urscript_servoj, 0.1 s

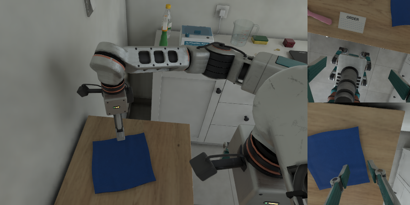R joints 93 29 -74 61 -143 130 147, 689 -291 974, -2 3 -100, 30 -95 -4, 48. L joints 123 9 -84 94 -102 120 -132, 418 -18 1136, 0 0 -100, 0 -100 0, 144. Torso joints 252. Camera 563 139 1551, 3 -70 -71, -100 -8 4
servoj([1.6147, 0.5142, -1.2847, 1.0719, -2.4977, 2.2608, 2.5649]) # right
rq_move(170) # right
servoj([2.1409, 0.1534, -1.4734, 1.6447, -1.7731, 2.0888, -2.3020]) # left
rq_move(0) # left
set_torso([0.252])

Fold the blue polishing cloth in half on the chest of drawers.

servoj([1.5408, 0.5066, -1.2537, 1.0372, -2.4960, 2.1775, 2.5780]) # right
